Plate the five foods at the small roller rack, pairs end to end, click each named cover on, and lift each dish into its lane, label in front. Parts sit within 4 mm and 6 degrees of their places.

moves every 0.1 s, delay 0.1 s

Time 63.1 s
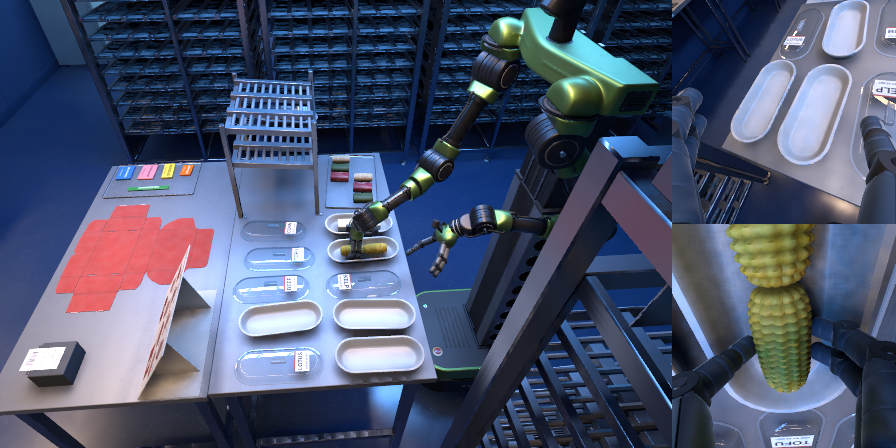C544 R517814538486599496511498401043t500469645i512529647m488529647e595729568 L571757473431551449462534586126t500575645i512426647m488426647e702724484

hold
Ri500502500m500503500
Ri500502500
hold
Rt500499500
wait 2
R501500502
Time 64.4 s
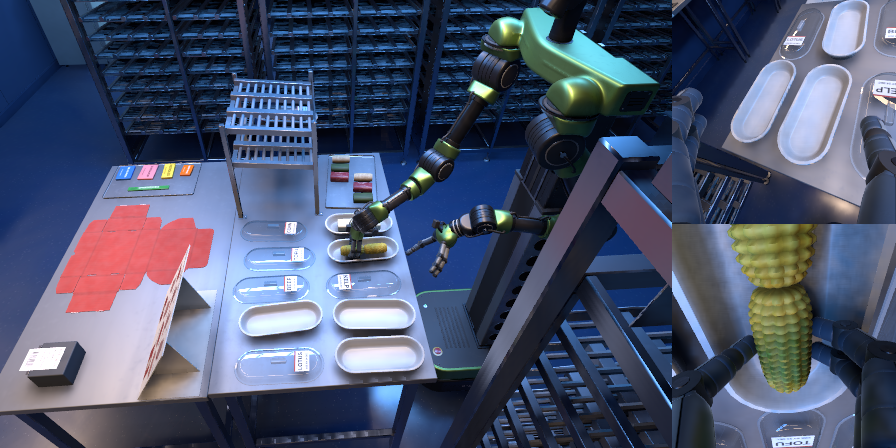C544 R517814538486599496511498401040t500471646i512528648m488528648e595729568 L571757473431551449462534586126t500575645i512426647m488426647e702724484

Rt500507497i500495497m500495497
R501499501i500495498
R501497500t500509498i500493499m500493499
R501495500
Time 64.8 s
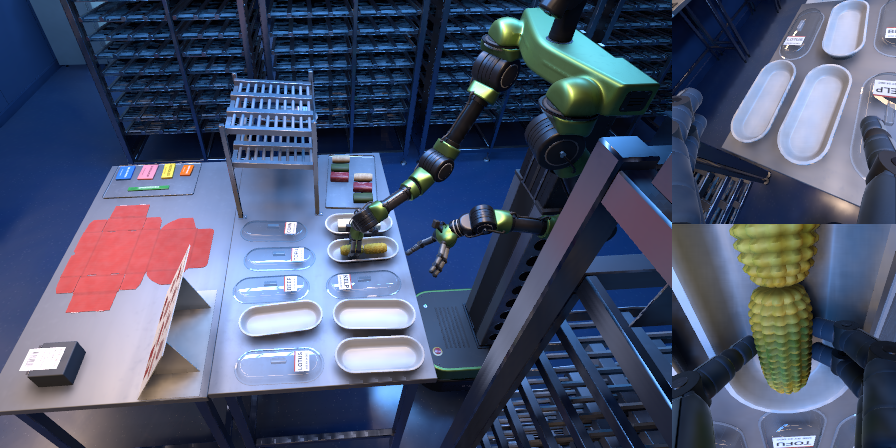C544 R517814539486599496511498401041t500471645i512529646m488529646e595729568 L571757473431551449462534586126t500575645i512426647m488426647e702724484

R501495500
hold
hold
hold
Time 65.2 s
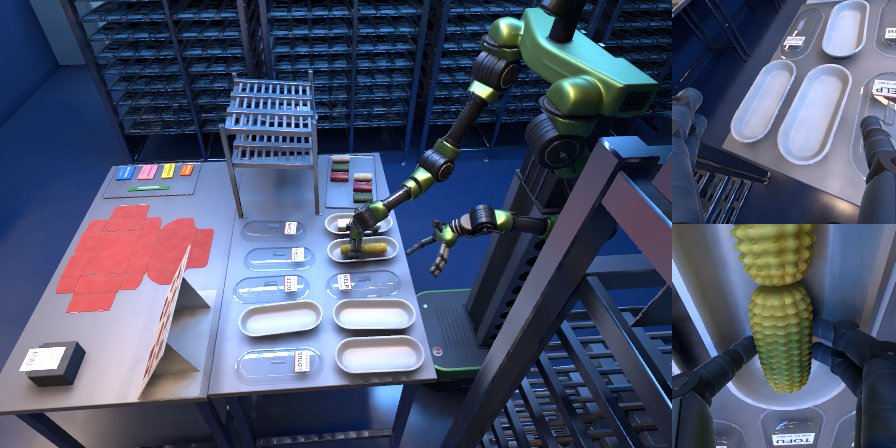C544 R517813539486599496511498401040t500471645i512529647m488529647e595729568 L571757473431551449462534586126t500575645i512426647m488426647e703724484

hold
hold
hold
R501498501
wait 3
R500500500500501500500
R500502500
R500502500
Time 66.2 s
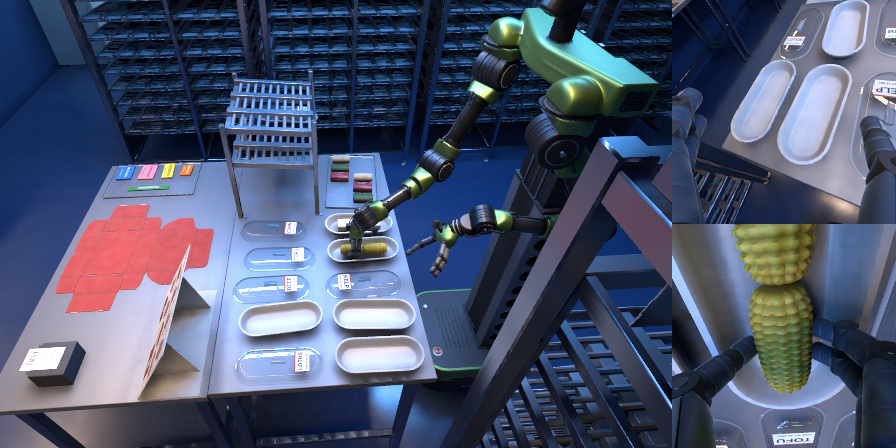C544 R517813539486599496511498401040t500471645i512529647m488529647e595729568 L571757473431551449462534586126t500575645i512426647m488426647e702724484

R500502500t500506499i500494499m500494499
Rt500502500i500498500m500498500
Rt500499500i500501500m500501500
R501499501t500498500i500502500m500502500
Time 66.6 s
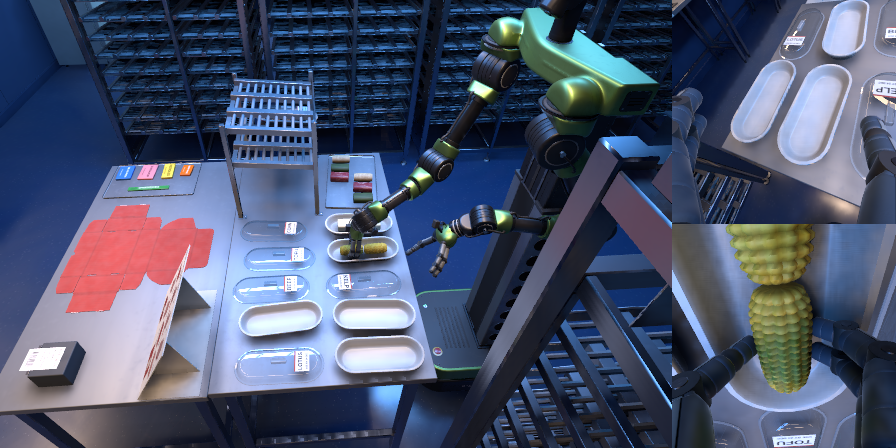C544 R517814538486599496511498401042t500470645i512529647m488529647e594728568 L571757473431551449462534586126t500575645i512426647m488426647e702724484

Rt500497500i500504500m500504500
Ri500503500
hold
Rt500499500
Rt500499500
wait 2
R501490501
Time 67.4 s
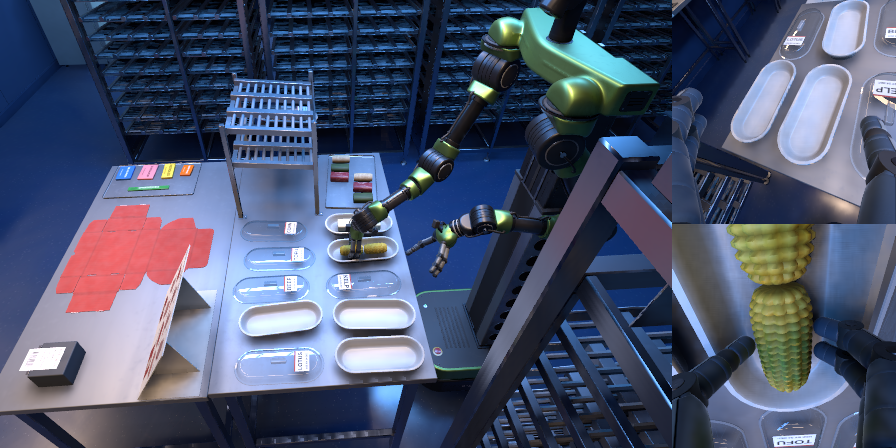C544 R517814538486599496511498401049t500467645i512533647m488533647e594729568 L571757473431551449462534586126t500575645i512426647m488426647e702724484

R501479501500501501500t500495501i500504500m500504500
R501464504499504502500t500492501i500507500m500507500
R502455509499509503500t500493500i500507500
R502460518497519506500
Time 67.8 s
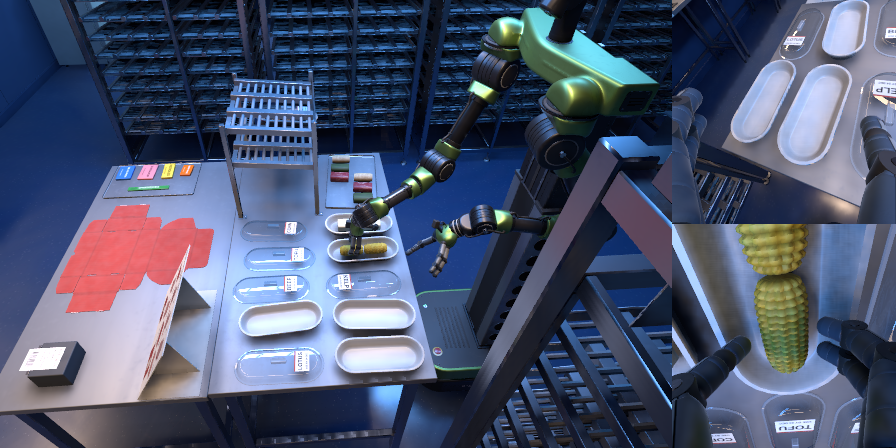C544 R516805539484599496507497400060t500461646i512538647m488538647e598731570 L571757473431551449462534586126t500575645i512426647m488426647e702724484

R503473527495530509500
R503486534493537511500
R503492537491541511500
R503495538489541511500
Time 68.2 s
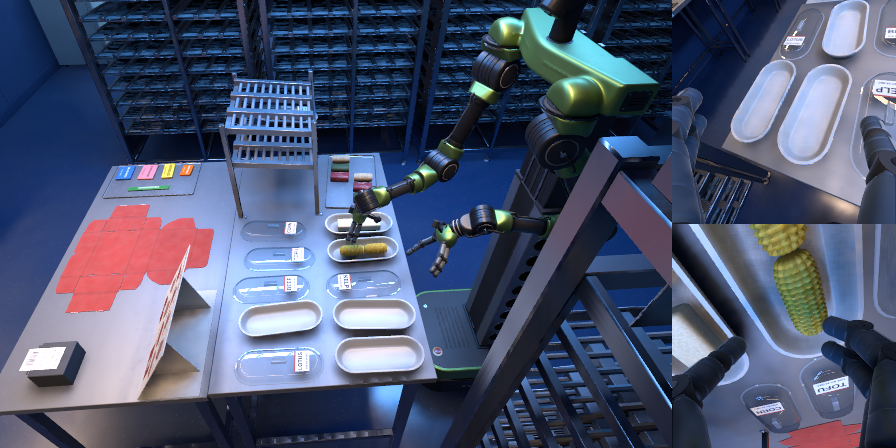C544 R517798549472596498471489405063t500459645i512540647m488539647e602735576 L571757473431551449462534586126t500575645i512426647m488426647e702724484

R504496538487541510500
R504497538485541509500
R505497539483540507500
R505498540481540506500
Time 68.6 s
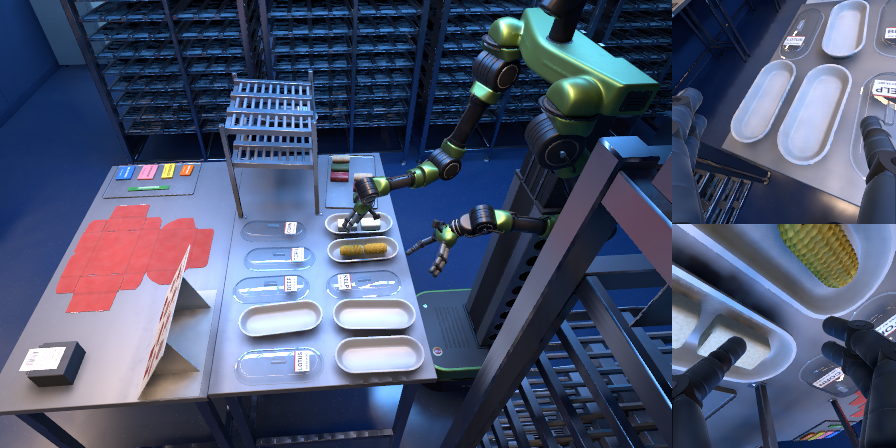C544 R517797561460592498434470431063t500459645i512540647m488539647e607738584 L571757473431551449462534586126t500575645i512426647m488426647e702724484

R506498540480539505500
R506498541479539503500
R506498542478538502500
R507499543478538500500
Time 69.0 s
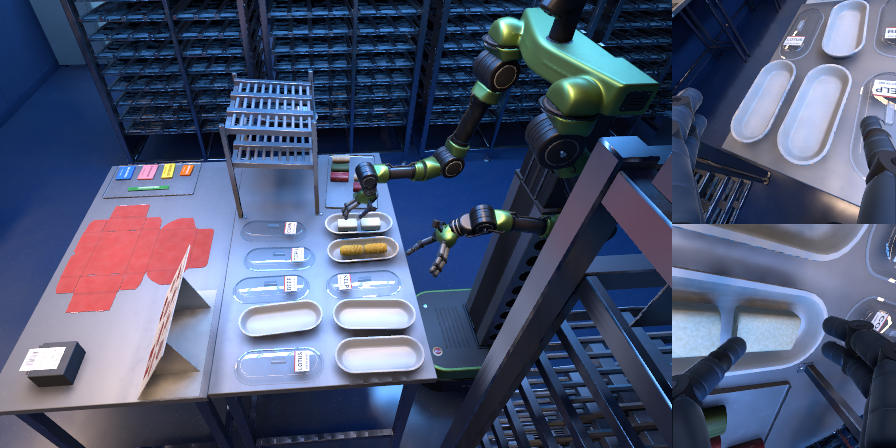C544 R519796574455589496414456474063t500459645i512540647m488539647e613741591 L571757473431551449462534586126t500575645i512426647m488426647e702724484

R507500544478538498500
R507500546478538496500
R507501547478539495500
R508501549479539494500
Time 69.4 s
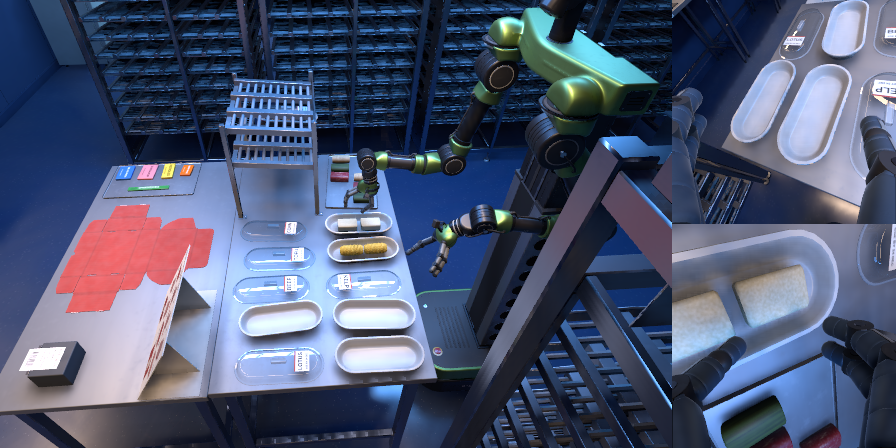C544 R521797589455589493412458523063t500459645i512540647m488539647e617742596 L571757473431551449462534586126t500575645i512426647m488426647e702724484

R508502550480539493500
R508502552482539491500
R508503553483539490500
R508503556485540488500
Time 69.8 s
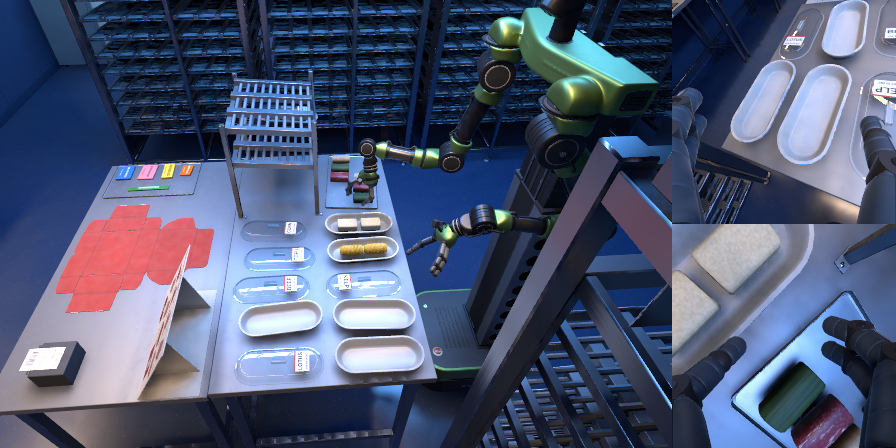C544 R524798608462592492433478571063t500459645i512540647m488539647e617741601 L571757474431551449462534586126t500575645i512426647m488426647e702724484

R509504557487541488500
R509504560490541487500
R509504561492541486500
R509504562495540486500
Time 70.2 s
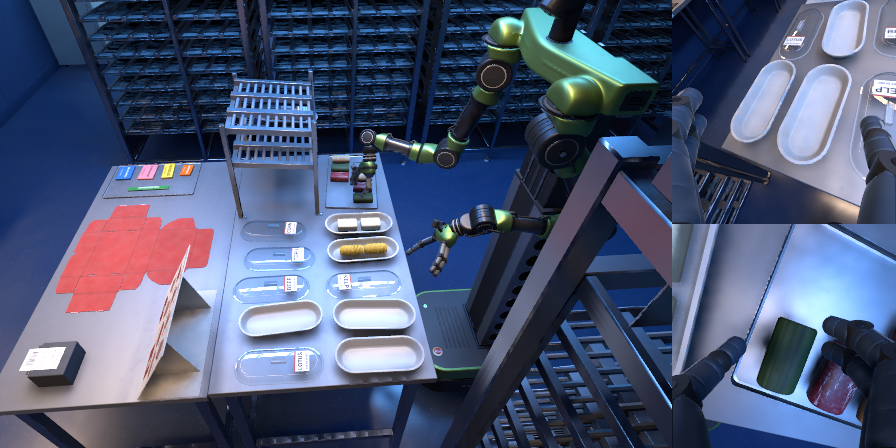C544 R527799627473596496471496595063t500459645i512540647m488539647e614740607 L571757474431551449462534586126t500575645i512426647m488426647e702724484

R509505559497538487500
R507504550499531490500
R506503537500523492500
R504501522501514495500
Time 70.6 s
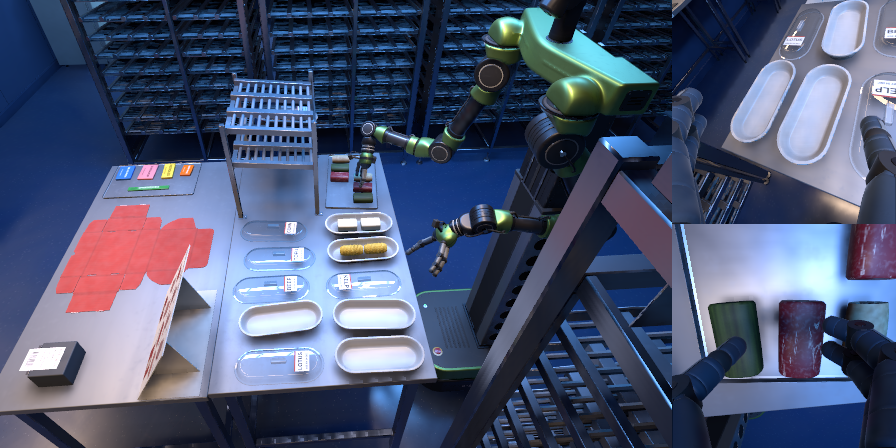C544 R529801643485599501504499600063t500459645i512540647m488539647e611739613 L571757474431551449462535586126t500575645i512426647m488426647e702724484

hold
hold
hold
hold
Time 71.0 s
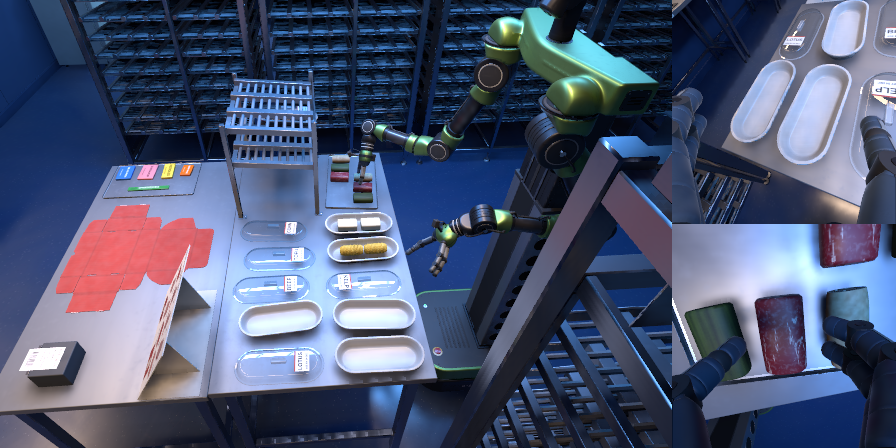C544 R529801645486599503508498600063t500459645i512540647m488539647e610738614 L571757474431551449462535586126t500575645i512426647m488426647e702724484

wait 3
R501500499
hold
hold
R505506499
R509514499500499500500
R511525499
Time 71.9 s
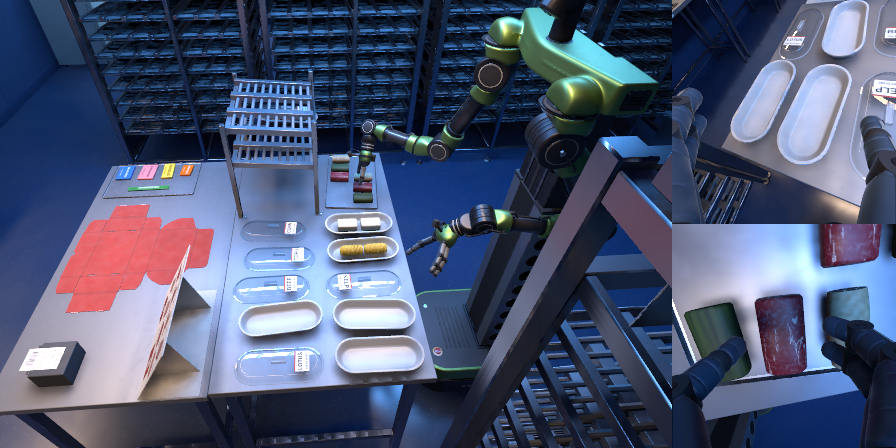C544 R530803644486599503507498600063t500459645i512540647m488539647e611739613 L571757474431551449462535586126t500575645i512426647m488426647e702724484

R509532499
R506532498
R503526499t500504500i500496500m500496500
R502516498t500512500i500488500m500488500
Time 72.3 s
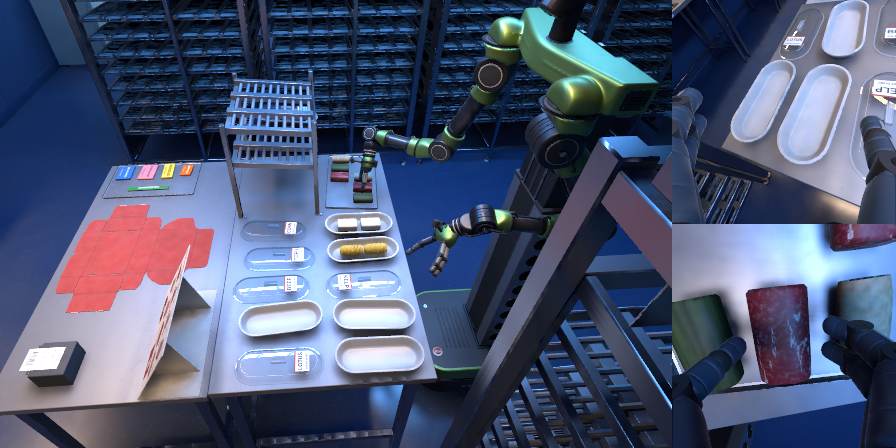C544 R533813644486599502507498600063t500460645i512539647m488539647e611739613 L571757474431551449462535586126t500575645i512426647m488426647e702724484

R501507497t500512500i500488500
Rt500504500i500488500m500487500
Ri500498499m500498499
Rt500505499i500496499m500495499
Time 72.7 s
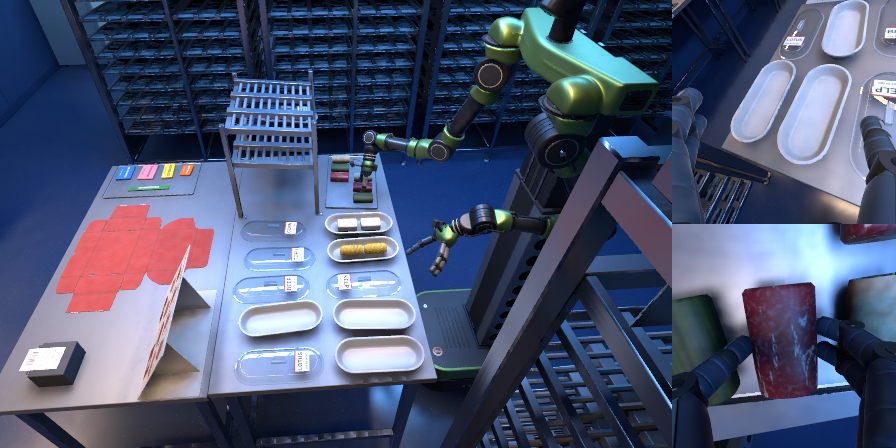C544 R533815644486599503507498600051t500464646i512532647m488532648e611738613 L571757474431551449462535586126t500575645i512426647m488426647e702724484

R501501498t500511498i500495498m500495498
Rm500493499
Rm500493498
R501495499i500493499
R501486499
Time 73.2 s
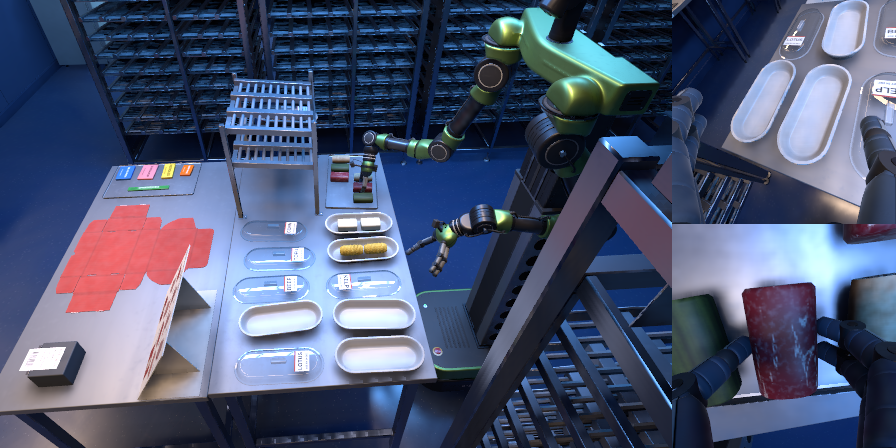C544 R533815643486599503507498600051t500466645i512534647m488534647e611739613 L571757474431551449462535586126t500575645i512426647m488426647e702724484

R501472500m500492499
R500457500
R501452500500499500500
R501457499
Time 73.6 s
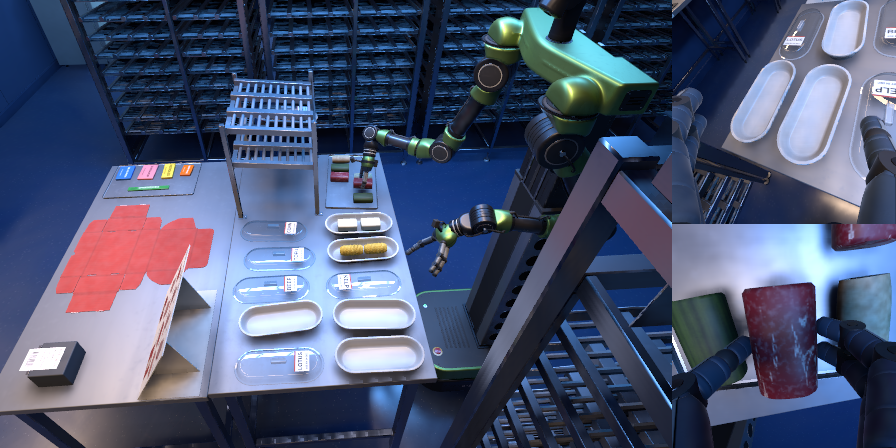C544 R532804643486599503507498600051t500466645i512534647m488534647e613739612 L571757474431551449462535586126t500575645i512426647m488426647e702724484

R501469500
R501482500
hold
hold
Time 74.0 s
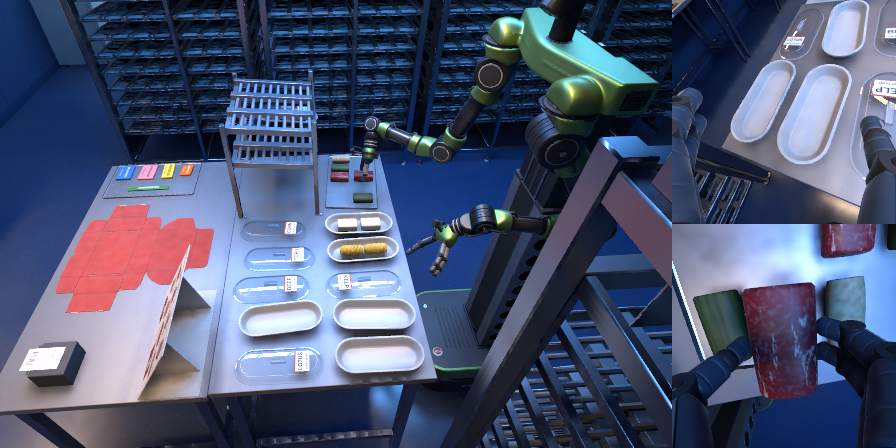C544 R533796643486599503506498600051t500466645i512534647m488534647e613739612 L571757474431551449462535586126t500575645i512426647m488426647e702724484

hold
hold
B500500502
B499499510
B497497520
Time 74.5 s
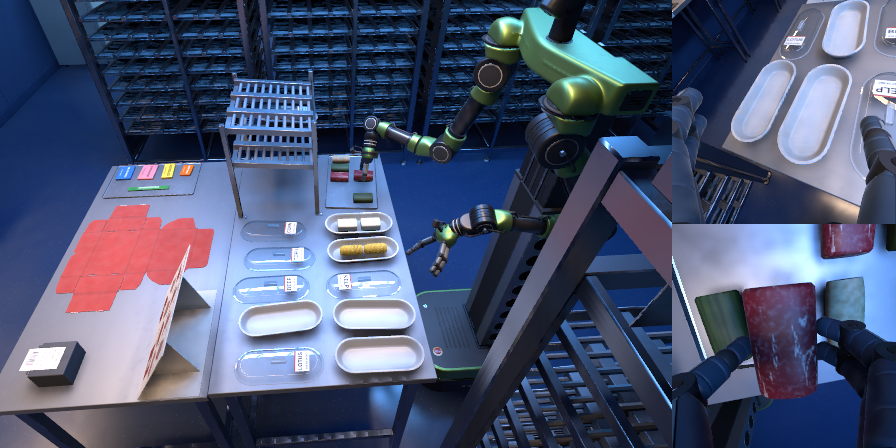C544 R531796642486599502505498600051t500466645i512534647m488534647e612739611 L572757473431551448461535585126t500575645i512426647m488426647e703724484

B496495531
B495493541
B493492550
B492491558
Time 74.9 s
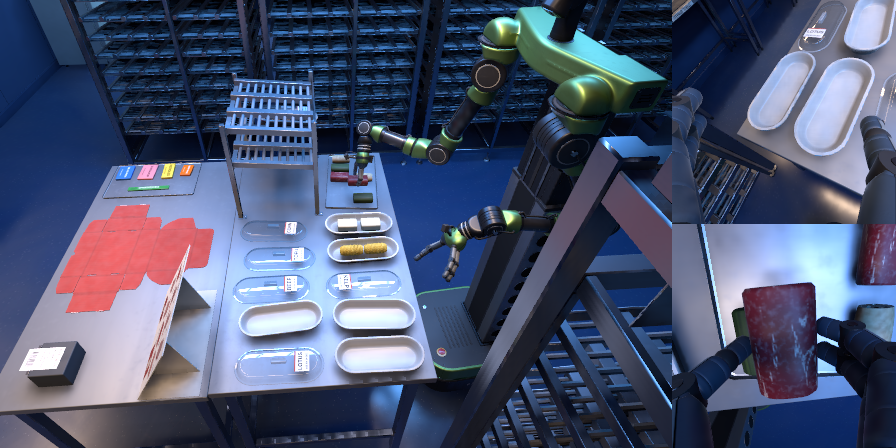C544 R523796629486599501493498600051t500466645i512534647m488534647e607739608 L582757466438551440451535580126t500575645i512426647m488426647e712724493

B492490565
B492489571
B491488576
B490488579
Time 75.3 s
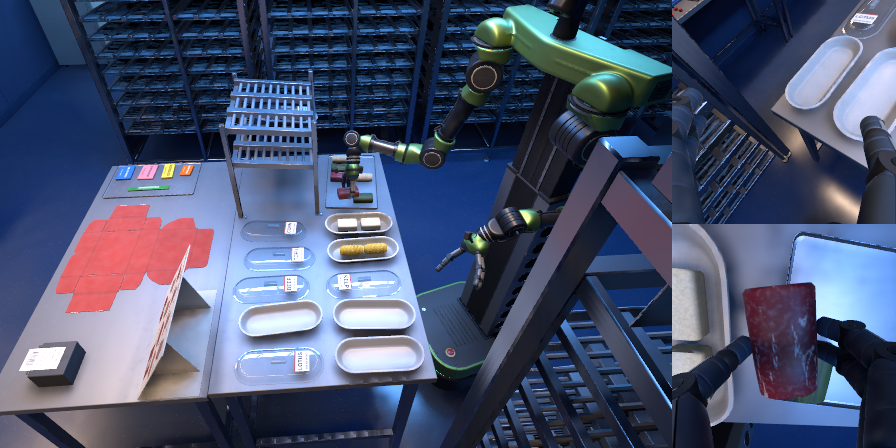C544 R511796603486599498472498596051t500466645i512534647m488534647e597739601 L603757456452551429435534568126t500575645i512426647m488426647e724724510

B490487580
B490487579
B491488578
B491489575
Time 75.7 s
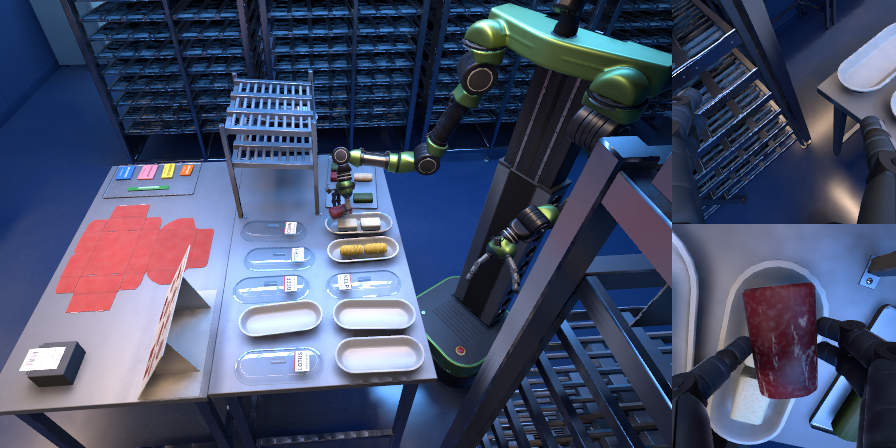C544 R504796572487599495450498587051t500466645i512534647m488533647e589739590 L629757451470551419421535551126t500575645i512426647m488426647e734724532

B491489570
B492490564
B493491557
B494492549
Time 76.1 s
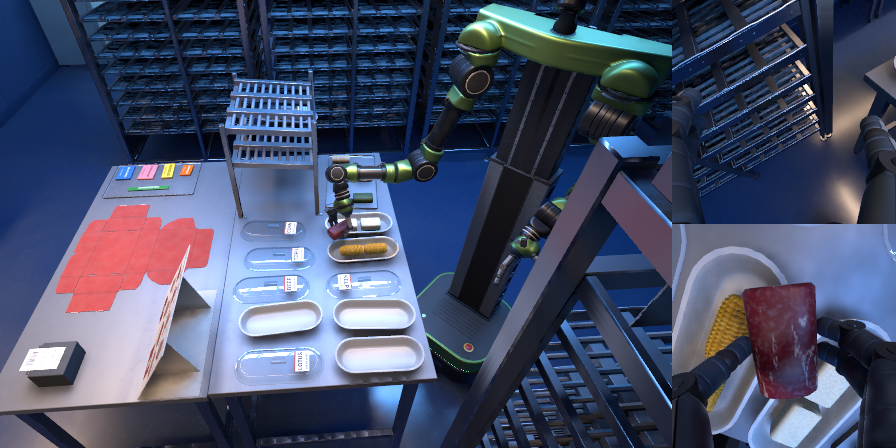C544 R504796546489599492434498575051t500466645i512534647m488533647e584739579 L651757451486551415413534534126t500575645i512426647m488426647e737724551

R501499500 B495494539
B496495529
B497497519
hold
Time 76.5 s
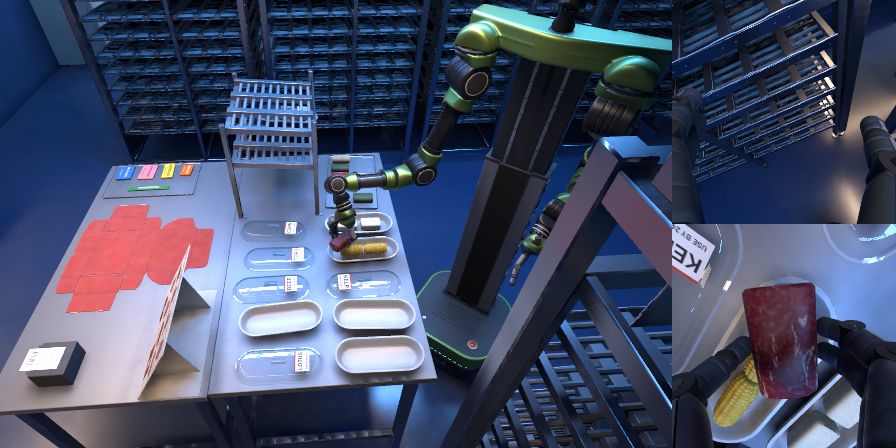C544 R506796533489599491427498569051t500466645i512534647m488533647e582739574 L661757453495551414410535526126t500575645i512426647m488426647e738724560

hold
hold
hold
hold
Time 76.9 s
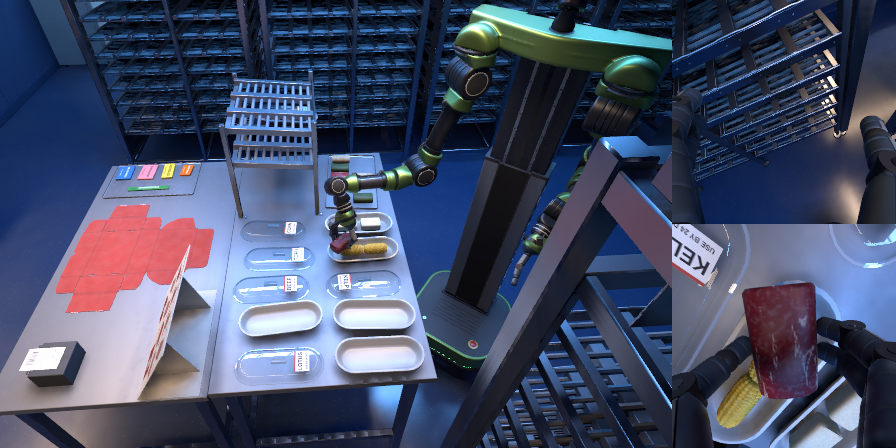C544 R506796533489599491427498569051t500466645i512534647m488533647e582739574 L661757453495551414410535526126t500575645i512426647m488426647e738724560

hold
R502499492500503500500
R503499482500506500500
R505499465500511500500
R506499452500515500500
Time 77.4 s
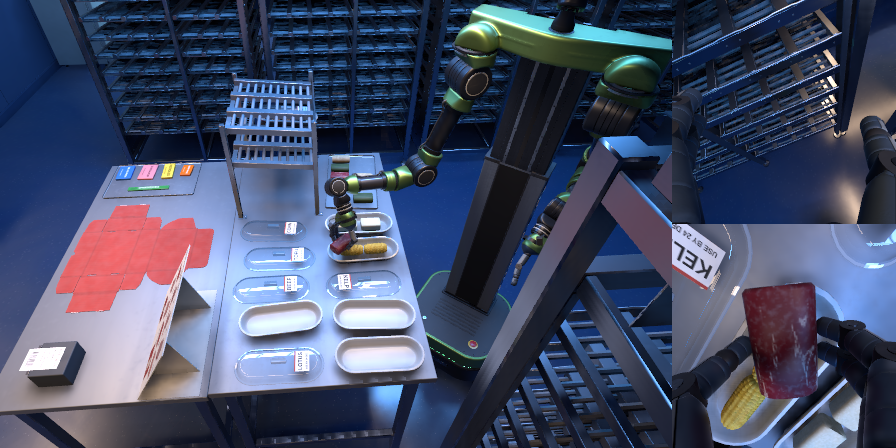C544 R507797528489599492431498573051t500466645i512534647m488533647e583739573 L661757453495551414410535526126t500575645i512426647m488426647e738724560

R508500441499518500500
R508500436499520501500
R509500433499522501500
R509500432499522501500
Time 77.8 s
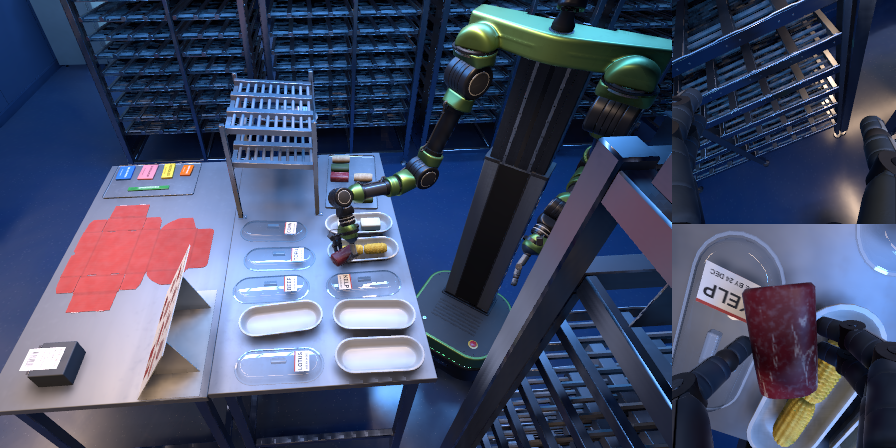C544 R509797508487599495448498586051t500466645i512534647m488533647e582738567 L661757453495551414410535526126t500575645i512426647m488426647e738724560

R509499432499522500500
R509500432499522500500
R509499432499522500500
R509500432499522501500
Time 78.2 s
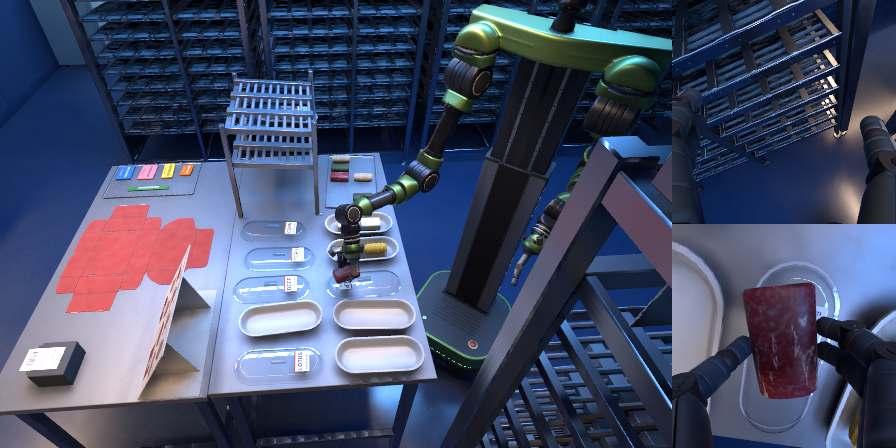C544 R511798489487599498468498595051t500466645i512534647m488533647e580736558 L661757453495551414410535526126t500575645i512426647m488426647e738724560

R508499435499521501500
R508499439499519501500
R506499450498516501500
R505499463499512501500
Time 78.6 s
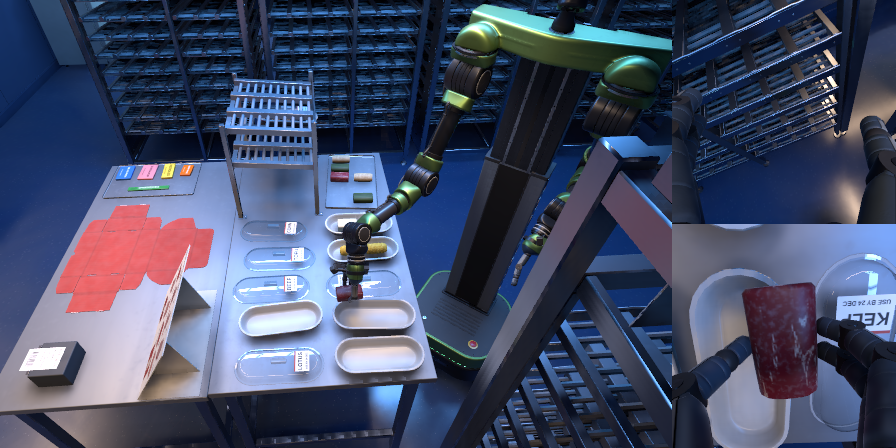C544 R513798466486599501493498600051t500466645i512534647m488533647e577730546 L661757453495551414410535526126t500575645i512426647m488426647e738724560

R503499479
R502498490
R501498498499501500500
hold
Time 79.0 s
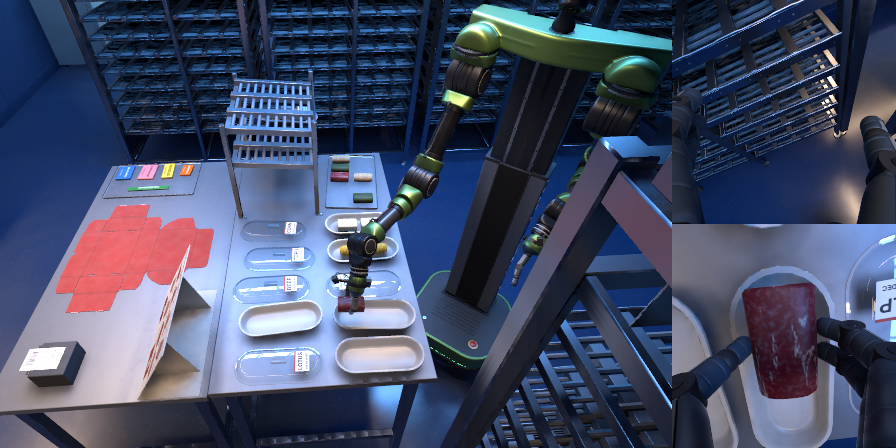C544 R514798460486599502499498600051t500466645i512534647m488533647e576728543 L661757453495551414410534526126t500575645i512426647m488426647e738724560

hold
hold
hold
R506502501
R512505501
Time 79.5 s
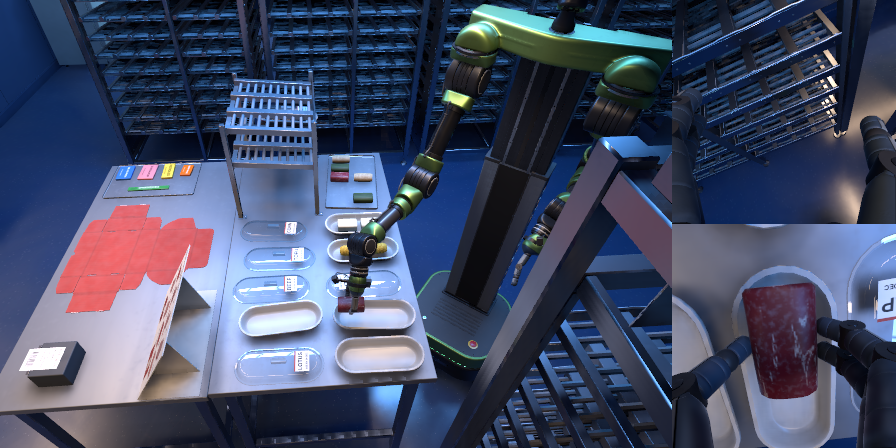C544 R514798460486599501499499600051t500466645i512534647m488533647e576728543 L661757453495551414410534526126t500575645i512426647m488426647e738724560

R519513501
R523519501
R519527502
R511530501
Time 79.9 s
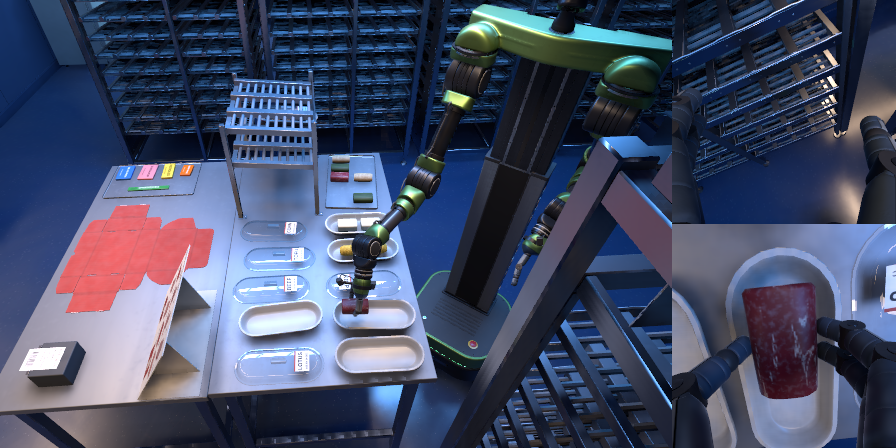C544 R520804460486599501499499600051t500466645i512534647m488533647e580730544 L661757453495551414410534526126t500575645i512426647m488426647e738724560

R505528501
R502522501
R501513501
hold
